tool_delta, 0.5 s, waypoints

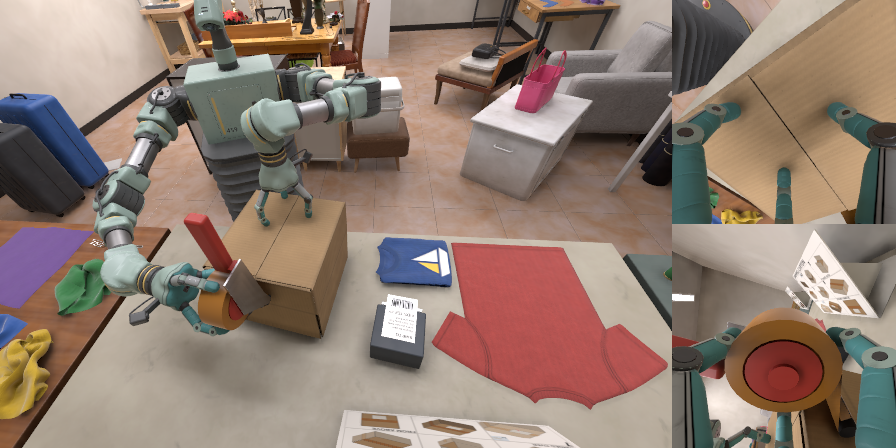R -239 481 297, 96 0 -27, 6 97 23, 99, tips 0 -58 147, 50 29 147, -49 29 147. L -165 514 572, -1 100 0, 95 1 -31, 106, tips 0 61 146, 52 -30 146, -53 -31 146. Base. Camera 1561, -5 71 70, 100 7 0

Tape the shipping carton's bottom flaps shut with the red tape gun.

R495500500500500501485t501530496i463475491m533472491 L501501507500501500503t500502500i502499500m500499500 B500500500
